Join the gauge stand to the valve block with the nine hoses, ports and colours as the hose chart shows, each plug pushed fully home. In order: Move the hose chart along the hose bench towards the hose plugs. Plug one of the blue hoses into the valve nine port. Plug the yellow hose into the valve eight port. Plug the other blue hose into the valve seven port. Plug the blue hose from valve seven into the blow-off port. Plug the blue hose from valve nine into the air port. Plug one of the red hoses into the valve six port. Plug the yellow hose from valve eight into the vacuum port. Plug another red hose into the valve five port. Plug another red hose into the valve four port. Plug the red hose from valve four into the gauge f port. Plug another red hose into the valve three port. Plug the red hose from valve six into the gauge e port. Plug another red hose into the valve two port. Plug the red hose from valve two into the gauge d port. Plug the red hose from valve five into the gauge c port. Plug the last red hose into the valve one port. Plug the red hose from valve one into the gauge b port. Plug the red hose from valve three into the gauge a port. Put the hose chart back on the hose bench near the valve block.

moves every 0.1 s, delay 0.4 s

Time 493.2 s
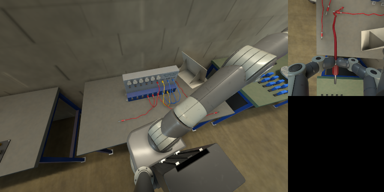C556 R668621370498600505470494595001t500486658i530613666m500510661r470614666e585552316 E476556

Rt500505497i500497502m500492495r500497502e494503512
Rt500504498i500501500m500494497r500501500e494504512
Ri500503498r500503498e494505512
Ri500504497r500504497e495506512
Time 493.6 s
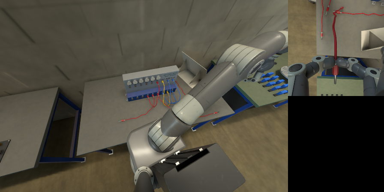C556 R669621370498600505470494595000t500487658i530610668m500510660r470609669e582553322 E476556

Re495506512
Rm500492496e495507513
R500500500t500505497i500499500m500492495r500499500e496508513
Re496508512
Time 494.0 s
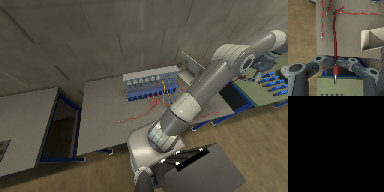C556 R668621370498600505470494595001t500487658i530610668m500511661r470610668e579555327 E476556

Rt500506496i500497502m500490494r500497502e496509512
Rt500505497m500492496e497510512
Rt500504498i500500501m500494497r500501500e497511512
Ri500502499r500503498e497510511
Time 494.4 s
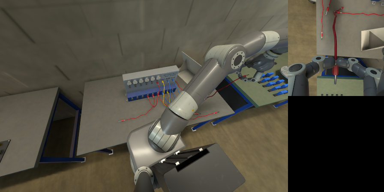C556 R668621370498600505470494595000t500487658i530611667m500510661r470611667e577558332 E476556

Ri500503498r500504498e498511511
Re499512511
Re499513510
Rt500505497m500492495e499514510
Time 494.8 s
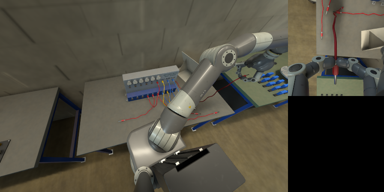C556 R668621370498600505470494595000t500487658i530610668m500510661r470610668e576562338 E476556

R498499499t500504498i500499500m500494497r500501499e497510509
R492494497500501498500i500501500e485495507
R483488494501501496500e470483508
R473481489502501494500i500502499
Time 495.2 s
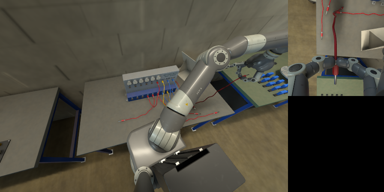C556 R668621370498600505470494595000t500487658i530613666m500510661r470614666e575567343 E476556

R466476487502501493500i500503498
R462474487501501492500i500505496r500501499e441465497
R461473486501501492500i500503498m500493496e440458483
R461473487501500492500t500504497i500502498m500493496e444456470
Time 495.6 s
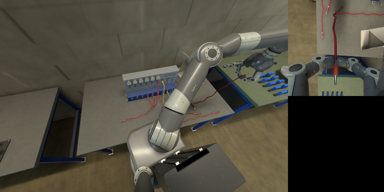C556 R663618368503600507471494596001t500487658i530614666m500511661r470615665e568565346 E476556

R464475489501500493500t500505497i500501499m500492495e451463467
R467477492500500494500m500491495r500499500e456475474
R468477494500500495500t500506497r500499501e458484481
R466477496500500495500t500506496m500490494e458490484
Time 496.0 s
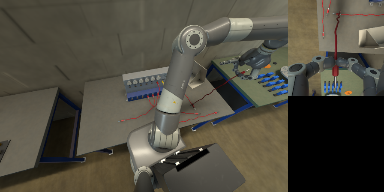C556 R648606363515598511471494596000t500487658i530618663m500510661r470615664e542549344 E476556

R464477496500499495500e458494485
R461477498500499497500t500507495i500503498m500488493r500498501e458498487
R456478502499498498500e458502489
R450480506498497499500t500508495i500502498m500487492r500498501e458506489
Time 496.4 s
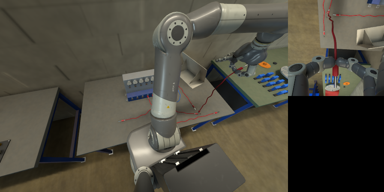C556 R633596359525596513471495595000t500487658i530616665m500510661r470615665e521537332 E476556

R444483508497497502500e460507489
R440488507497497504500t500509494i500499501m500485491r500499501e462508488
R439492505497497505500t500510494i500496503r500498501e463509486
R438495502497498506500m500484490r500498502e465510483
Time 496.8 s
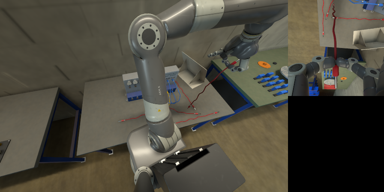C556 R614586359530594514468496595000t500487658i530618663m500510661r470613666e501536326 E476556

R437497500496498505500i500498501m500483490e466510481
R437498498496498505500t500511493i500498501m500482489r500498501e466511479
R438499498497498506500i500497502r500498501e469512477
R438500497497498506500t500512492i500495503m500481487r500498501e471512475
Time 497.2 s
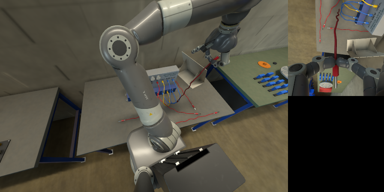C556 R588582362526596513463497593000t500487658i530616665m500510661r470611667e483540320 E476556

R438500496497499505500e472512473
R437501496497499505500t500513492i500496502m500480487r500498501e474512471
R437502496496499505500t500514491m500479486r500498501e478512470
R438503496496499505500e480512470
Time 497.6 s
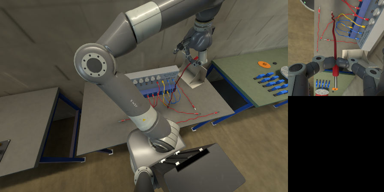C556 R561581361520597511460498592000t500487659i530612667m500510661r470609668e466546311 E476556

R438503497497499504500i500498501m500477485r500498501e483511470
R437504497497499504500t500515490m500477484e485511470
R437506497497499505500e487511471
R438507498497499505500t500516490i500498502m500475483r500498501e490510473
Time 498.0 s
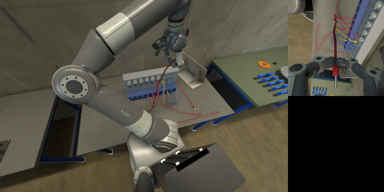C556 R533582358514599508459499591000t500487659i530607669m500510661r470607670e454553298 E476556

R438508500497498504500e494505471
R438510501497499504500t500517488i500497502m500474481r500498502e499500469
R438513502498499504500e501499474
R440515504498498503500t500518488m500472480r500498502e501501480
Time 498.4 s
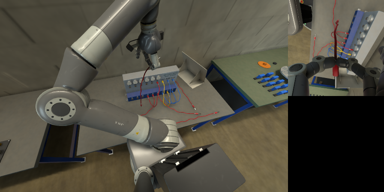C556 R505584357509599505457500590000t500487659i530606670m500510661r470606670e446559285 E476556

R441520507498498503500e496507490
R444526510498498503500t500519487i500498501m500471479e488518500
R451535514498496503500t500519486m500470477
R461544516499494502500
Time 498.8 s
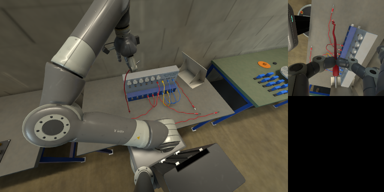C556 R478590357505600501455501589000t500487659i530603672m500510661r470604672e444561273 E476556

R476552516499491501500t500520485i500498501m500469476r500499500e480539511
R491558514499489501500e481541511
R506560511500487501500t500521484i500497501m500468474r500498500e484539508
R517559508500486500500t500521484m500468474r500497501e487536505
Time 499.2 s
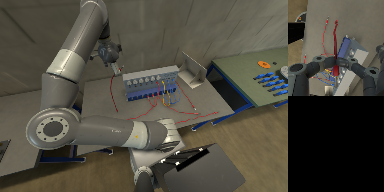C556 R456603362502600498450503587000t500488659i530601673m500510662r470603673e440568272 E476556

R524557504500485500500t500522484i500498501m500467473r500496502e490533504
R527555501500485500500e492530503
R530553499501484500500t500523483i500498501m500466472r500497502e493529502
R532552498501484499500e494528502
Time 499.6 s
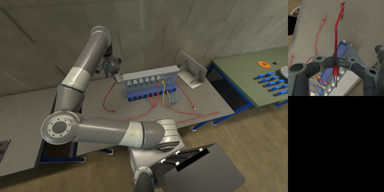C556 R453628367502600497436504576000t500488659i530599674m500510661r470601673e432584276 E476556

R533551497501484499500t500523482i500498501m500465470r500498501e496526505
R533550497501484499500e497524506
R534550497501483499500e497525507
R534550497501483499500e498526510
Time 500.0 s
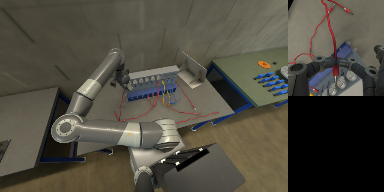C556 R466652367503600497419504558000t500488659i530597675m500510662r470597675e428597278 E476556

R534550498501482499500i500499501r500499500e499527513
R533550499501482499500e500528516
R532550500501481499500
R528546502501482499500e503529517
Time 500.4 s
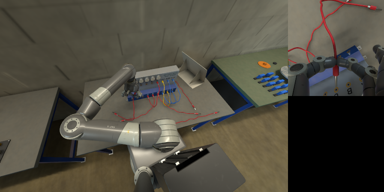C556 R480675366504600499407504536000t500488659i530596676m500510662r470596676e427607282 E476556

R519532503501487499500e504525513
R511520503501491499500
R507516503501492500500
R507516504501493500500e502484514
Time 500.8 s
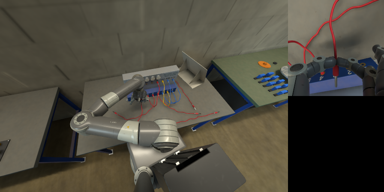C556 R495697366505600500400505508000t500488659i530595676m500510662r470594676e427618290 E476556

R506516505500493499500
R503514506500493500500e506439526
R502513507501493500500e515416537
R499510509501494500500e520425535
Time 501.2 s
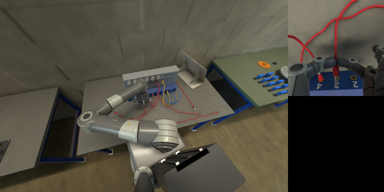C556 R500707367506600502400506493000t500488659i530595676m500510662r470595676e429626295 E476556

R498506509501495499500e517452523
R497502505501497499500e510477511
hold
hold
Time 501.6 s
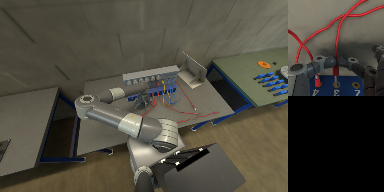C556 R502714370505600502402506483000t500488659i530595677m500510662r470595676e432605306 E476556

hold
R500500500
hold
R500503500493501502500t500521485i500499500m500468475r500499500
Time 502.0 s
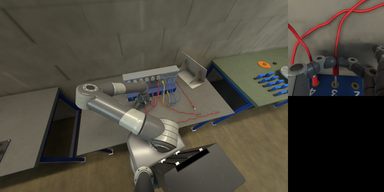C556 R501715372506600503402507479000t500488659i530595677m500510662r470595676e436593313 E476556

R500506501482502504500t500518487m500472479
R501505505482502504500t500516489m500475482
R500502508491501502500t500515490m500476484e515496524
R498500508t500514490m500478485r500501500e510495513
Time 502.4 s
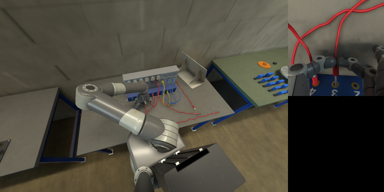C556 R501715372506600502402506480000t500488659i530595677m500510662r470595676e436593312 E476556

R497499507t500513491m500479486e507493507
R498499507e506492505
R500498505502499500500m500480487e505490502
R499495503506496500500t500512492e504479495
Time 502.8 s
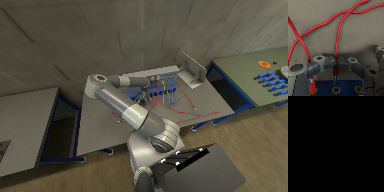C556 R501717373502599483402498481000t500488659i530594677m500510662r470593676e444591326 E476556

R498492501511492499500m500481488e507467489
R498492501512492499500e508466488
R499495500509494499500e508476493
R500498501507496500500e511479499
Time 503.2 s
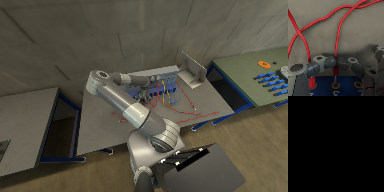C556 R500716376502599486402499480000t500488659i530594677m500510662r470595676e447588328 E476556

R500498501506496500500e517476503
R501500498505496500500e532467512
R500499499505496500500e552457521
R500500499505497500500e561460525
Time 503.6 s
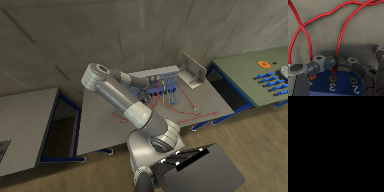C556 R500714377504600500405504470000t500487660i530594677m500510662r470595676e450575325 E476556

R500502499504497501500e558472525
R499501500503497501500e556480522
R497496505504497501500e554482517
R497494510e532490508
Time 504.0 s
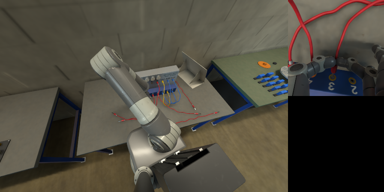C556 R500714376503600509406506465000t500487660i530594677m500510662r470595676e464561331 E476556

R497497513502499500500e504499502
R495499514501499500500
R495499515
R495499517
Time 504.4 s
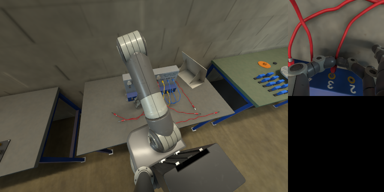C556 R500714377503599514408508462000t500487660i530594677m500510662r470595676e489551340 E476556

R495499517e492505499
R496499512e498502501
Re501500501
R498499507
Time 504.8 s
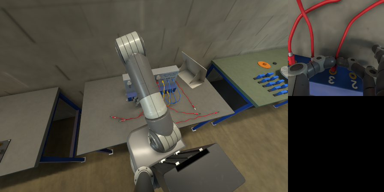C556 R499714382503599514408508462000t500487661i530594677m500510662r470595676e487552340 E476556

R500500503
R500500501e511497503
hold
hold
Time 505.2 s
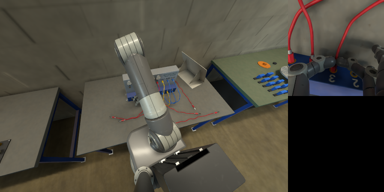C556 R498714383503599514408508462000t500487661i530594677m500510662r470595676e486553341 E476556

Ri500501500
Rt500510492i500506497m500486490r500506498
Rt500502495i500517491m500496495r500516491
Rt500495497i500522486m500505498r500525485
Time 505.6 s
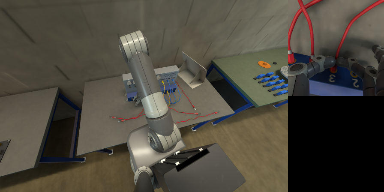C556 R499714382502599515408508462000t500487661i530594677m500510662r470595676e490552341 E476556

Rt500494498i500521486m500507499r500521486
Rt500494499i500515488m500508500r500515488
Rt500494499i500509493m500505500r500508493
Rt500495500i500506496m500502500
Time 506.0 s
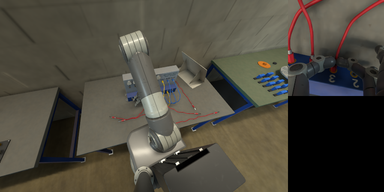C556 R499714382502599515408508462001t500486660i530604672m500510661r470604672e491552341 E476556

Rt500499500
R500498499m500499500
R500495499
R501492498t500501500i500501499e499494493
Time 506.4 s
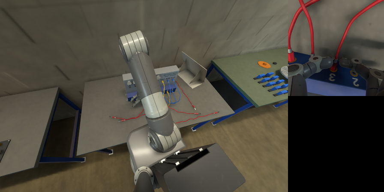C556 R498714383502599515408508462014t500480657i530623658m500518660r470624658e491552341 E476556

R501488497e500491491
R506483497499501500500e501488487
R514480496498503500500t500498500m500503500e500487484
R521473495498506500500t500496500m500505500e498484478
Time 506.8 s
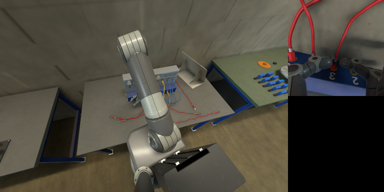C556 R499712383502599515408508462014t500480657i530623658m500517660r470625656e490551340 E476556

R525464495498508500500e497480472
R528457494499511500500e498478466
R531453493499514500500e500477463
R532451493499517501500e504478462
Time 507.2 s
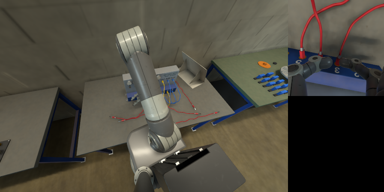C556 R503704381503599513407507464015t500480657i530624658m500518660r470625656e490546335 E476556

R532451493500518500500e508480462
R533452492500518500500e511481462
R533453491500518500500e513483464
R530460491500516500500e516486468
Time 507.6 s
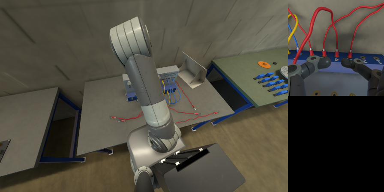C556 R516685378503599512402505482022t500477657i530624658m500522660r470625656e491536320 E476556

R526469492500513499500e518489474
R523474493500512499500e516492477
R522476492500512499500e512494479
R523478490500512499500e497498484
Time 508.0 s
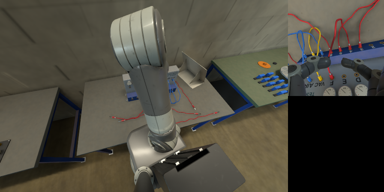C556 R530664374504599512400503509022t500476657i530624658m500522660r470625656e498527303 E476556

R523479490500511500500e478503491
R522479491500511500500e472506494
R530477487501514499500e476506495
R541474481501518499500e480505496
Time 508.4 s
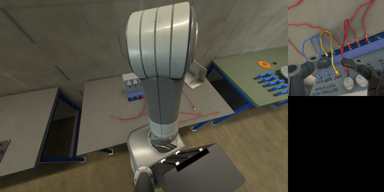C556 R540652370506599512404503527022t500476657i530624658m500522660r470625656e507522291 E476556

R547476478502520500500e488503501
R550481478502521499500
R552490480503521498500
R553498483503521498500
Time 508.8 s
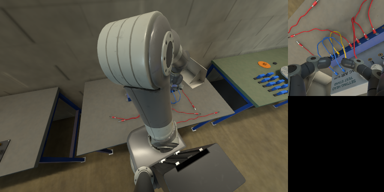C556 R553642364509599512411502546022t500476657i530624658m500522660r470625656e498524287 E476556

R546508486502518498500
R536516490502515498500
R530519492502513498500
R522517494501510499500
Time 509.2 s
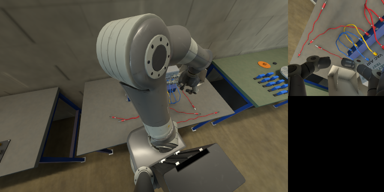C556 R575636355513598513430500571022t500476657i530624658m500522660r470625656e496524289 E476556

R514513496500506499500
R508510498500504499500e518498497
R505509499500503500500e518498495
R507509499501503500500e515499499
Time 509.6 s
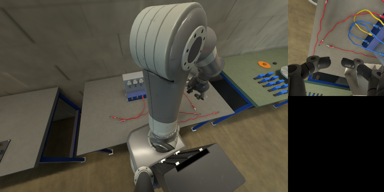C556 R591642350517598512448498585022t500476657i530623658m500522660r470625656e510522293 E476556

R508509498501503500500e510500503
R507509498500503500500
R506509498500504500500
R507509498500503500500
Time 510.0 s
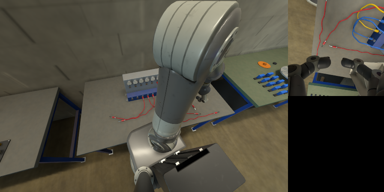C556 R594647349517598511454498589022t500476657i530624658m500522660r470625656e519521292 E476556

R507509498500503500500
R509513497501504500500e497506525
R511520496501506501500e498511537
R514524495500507501500e503514542
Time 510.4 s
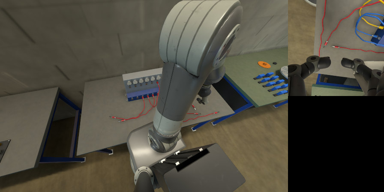C556 R597651348518598510459498591022t500476657i530624658m500522660r470625656e522521296 E476556

R515525495500508501500e507516540
R516528494500508501500e511519541
R517533494500509502500e520522540
R519537495501510503500e529523535
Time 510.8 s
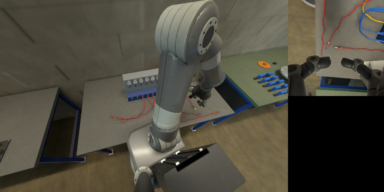C556 R602658347517598509466497594022t500476657i530624658m500522660r470625656e522524308 E476556

R522541495501510504500
R523544496501511504500
R522545499501511505500
R521543502501509506500
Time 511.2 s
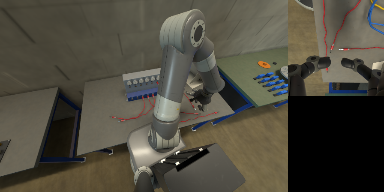C556 R609672344515599506479497598022t500476657i530624658m500522660r470625656e528533327 E476556

R519536504501507506500e534534520
R515528505501506505500e526529515
R510520505501504504500e520520509
R507514504502503503500e514514505
